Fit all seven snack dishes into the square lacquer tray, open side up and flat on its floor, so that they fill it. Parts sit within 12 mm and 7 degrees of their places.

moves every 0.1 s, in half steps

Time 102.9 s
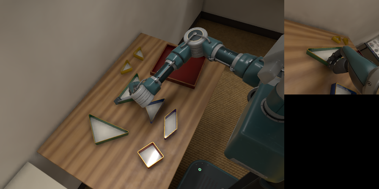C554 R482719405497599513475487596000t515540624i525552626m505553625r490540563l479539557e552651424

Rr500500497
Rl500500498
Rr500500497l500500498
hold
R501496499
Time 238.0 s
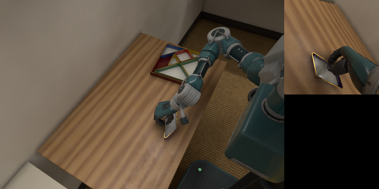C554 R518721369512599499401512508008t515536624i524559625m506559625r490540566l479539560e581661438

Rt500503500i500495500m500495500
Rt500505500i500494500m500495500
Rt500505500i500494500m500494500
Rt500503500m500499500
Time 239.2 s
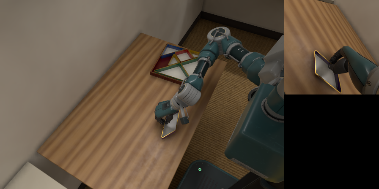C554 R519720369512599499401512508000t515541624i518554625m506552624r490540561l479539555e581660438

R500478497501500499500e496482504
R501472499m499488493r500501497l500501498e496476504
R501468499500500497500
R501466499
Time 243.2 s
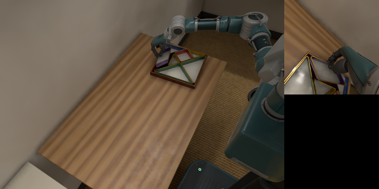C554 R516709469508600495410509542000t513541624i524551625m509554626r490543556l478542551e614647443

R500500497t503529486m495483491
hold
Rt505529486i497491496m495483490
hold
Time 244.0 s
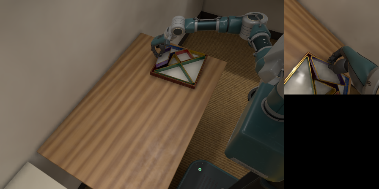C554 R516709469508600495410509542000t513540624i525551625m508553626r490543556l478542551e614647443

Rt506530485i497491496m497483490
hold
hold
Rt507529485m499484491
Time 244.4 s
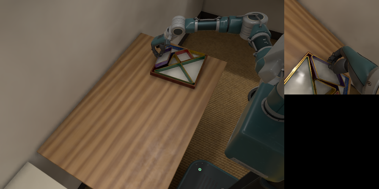C554 R516709469508600496410509542000t513540624i525552625m506553625r490543556l478542551e614647443

hold
hold
Ri496489495m500485491
hold
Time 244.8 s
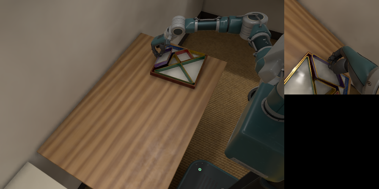C554 R516709469508600495410509542000t513541624i525552625m505553625r490543556l478542551e614647443

hold
R499498496500502500500
Rt507529486i496487495m498484491
R500500494501502501500e503494500
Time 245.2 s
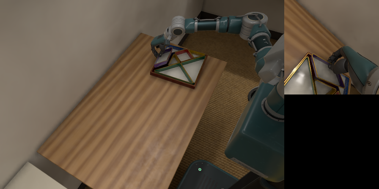C554 R516709468508600495410509542000t514541624i524553625m507553625r490543556l478542551e614647443

R502500496501504501500
R500500497501506501500i497486493m497484490
R500502497501506501500
R500502494501506501500
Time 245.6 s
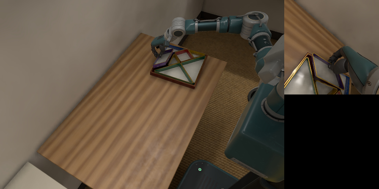C554 R515710468507600496411508546000t514541624i522553625m506552625r490543556l478542551e615646443

R500500494501504501500m499486492
R500500494501504501500
R502502496501504501500
hold
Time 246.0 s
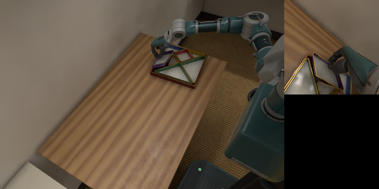C554 R515710468505600497413506549000t514541624i522553625m507552625r490543556l478542551e615646443

R501500499500502500500
R500498497
hold
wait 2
Rt507529485m498485491
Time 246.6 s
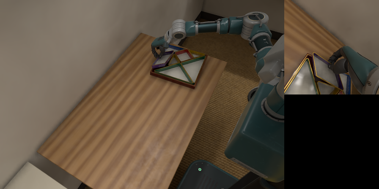C554 R515711468505600497413506550000t514541624i522553625m507552625r490543556l478542551e615647443

hold
hold
Rm500487493
Ri498485493m501488494
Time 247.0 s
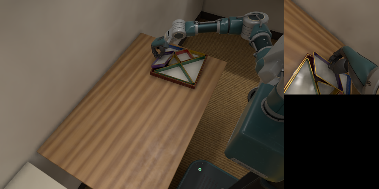C554 R515711468505600497413506549000t515541624i522554625m505552625r490543556l478542551e615647443

hold
Rm497485491
Rt505529486i497486494
hold
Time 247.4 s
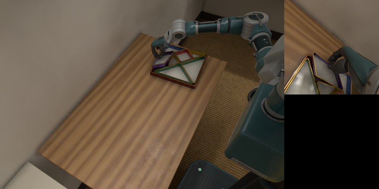C554 R515711468505600497413506549000t516541624i524553625m507552625r490543556l478542551e615647443

hold
hold
Ri496488495
hold
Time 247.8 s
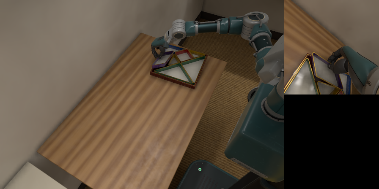C554 R515711468505600497413506549000t516540624i525553625m507552625r490543556l478542551e615647443

hold
hold
Rt506529485i496486494
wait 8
R501498499500498500500
hold
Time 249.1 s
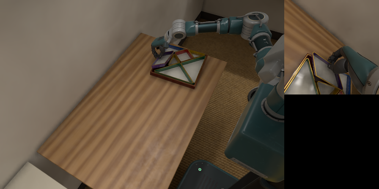C554 R515711468505600497413506549000t516541624i524553626m507552625r490543556l478542551e615647443

R501498499500498500500
R501498499499496499500
R501498499499494499500
R501496499500494500500
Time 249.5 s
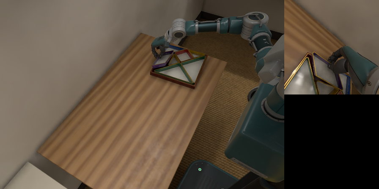C554 R516711468506600496412507546000t516541624i524553626m507552625r490543556l478542551e615647443

R501496499500494500500
R501498499499494499500
R500500497499494499500
R500498497499494499500
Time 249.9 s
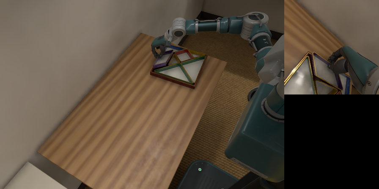C554 R516711468506600496410508542000t516541624i524553626m507552625r490543556l478542551e615647443

R500498497499494499500
R500498497499496499500
R500498497499496499500
R501498499500496500500
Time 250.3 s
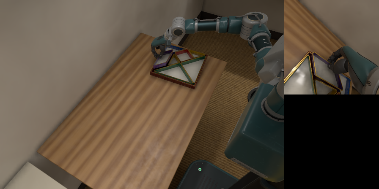C554 R516711468508600495408509539000t516541624i524553626m507552625r490543556l478542551e614647443

R501498499500496500500
hold
hold
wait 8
R502500496
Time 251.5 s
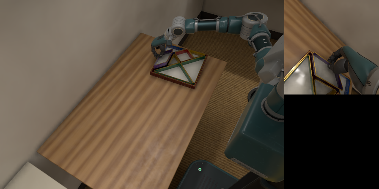C554 R516711469508600495408509537000t516541624i524553626m507552625r490543556l478542551e614647443

R502502496
R502504496
R500506497499502499500
R500506497
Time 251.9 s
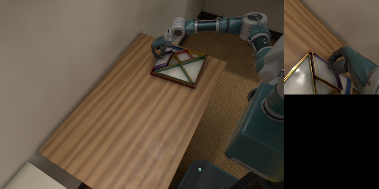C554 R516712468508599494408510538000t516541624i524553626m507552625r490543556l478542551e614647443

R502506496
R502506496
R502506496
R500504497
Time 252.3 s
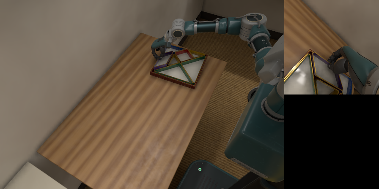C554 R516714468508599494408510538000t516541624i524553626m507552625r490543556l478542551e614648443

R500504497
R502504496
R502506496
R502504496
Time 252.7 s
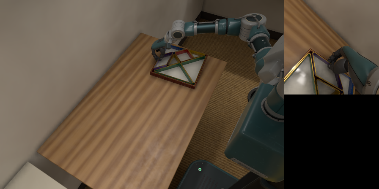C554 R516716468508599494408510538000t516541624i524553626m507552625r490543556l478542551e614648443

R499504496
R500504497
R500504497
hold
R500498497
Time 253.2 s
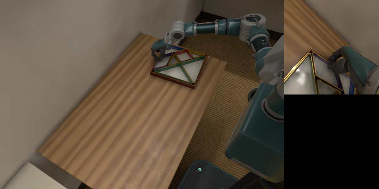C554 R516716468508599494408510538000t516541624i524553626m507552625r490543556l478542551e614649443

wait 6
R501498499
hold
hold
hold
R502498496t507526488i496488495m498486493
Rt506521491i497490496m498489494
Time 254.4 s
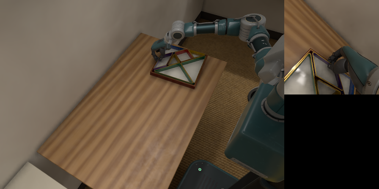C554 R516716468508599494408510538000t516541624i524553626m506552625r490543556l478542551e614649443

Rt506517494i498492497m500493497
Rt504514495m503498499
Rt503513495i499493497m500496498
Rt502511496i498494498
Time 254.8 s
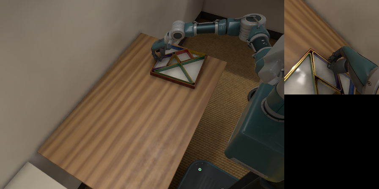C554 R516716468508599494408510538000t517540624i524554626m506553625r490543556l478542551e614649443

Rt502510497m500496498
Rt502509497i498495498
Rt502507498i499496499m500497499
Rt501503499i500499499m500499499
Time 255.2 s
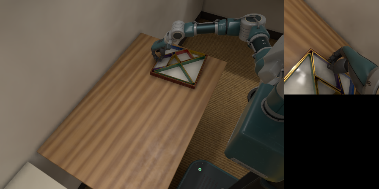C554 R516716468508599494408510538000t517539625i524554626m506553625r490543556l478542551e614649443

Rt500499500i500501500m500501500
Ri500502500
Rt500498500i500502500m500502500
Rt500498500i500503500m500502500
